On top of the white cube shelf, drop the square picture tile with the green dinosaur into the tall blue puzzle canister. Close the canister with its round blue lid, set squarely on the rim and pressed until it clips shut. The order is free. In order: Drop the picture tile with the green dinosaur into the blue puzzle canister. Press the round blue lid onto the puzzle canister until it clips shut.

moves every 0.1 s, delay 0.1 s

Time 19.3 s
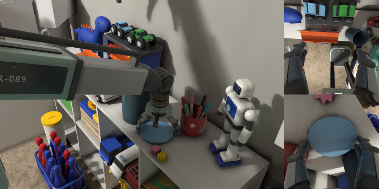C535 R514662425501598521401498513122t500429647i512571647m488567649e496592397 L466560491501600500562499422126t500575645i512426647m488426647e449505474

R500490499i500492502
R500479500t500508501i500494501m500496500
R500469500m500494501
R500469500t500507501i500493501m500493501
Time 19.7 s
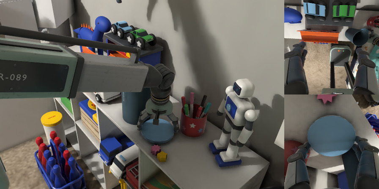C535 R514658425500598521401497513113t500435648i512566648m488564648e496589397 L466560491501600500562499422126t500575645i512426647m488426647e449505474

R501475499t500509501i500493501m500493501
R501485499i500493501m500492501
Rt500510501i500493501
hold
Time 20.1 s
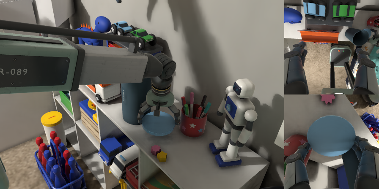C535 R514650425500598521401497513112t500435647i512565648m488563648e496582396 L466560491501600500562499422126t500575645i512426647m488426647e449505474

hold
R500490500
R500479500
R499462500
